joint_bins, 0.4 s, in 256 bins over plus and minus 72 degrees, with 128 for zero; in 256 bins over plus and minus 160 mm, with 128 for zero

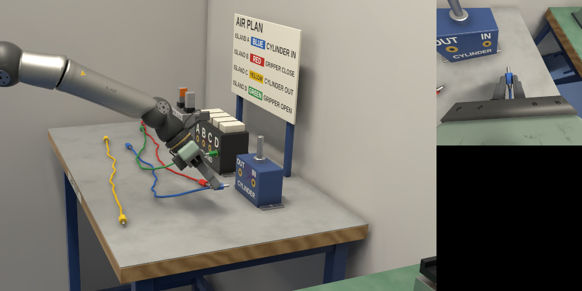R joints 40 54 35 71 -69 33 34, 762 -317 80, 55 -37 -75, -27 -93 26, 14. Torso joints 482. Camera 215 -1572 626, 38 87 -31, 92 -39 3

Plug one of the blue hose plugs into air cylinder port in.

131 136 138 120 133 128 96 1 128
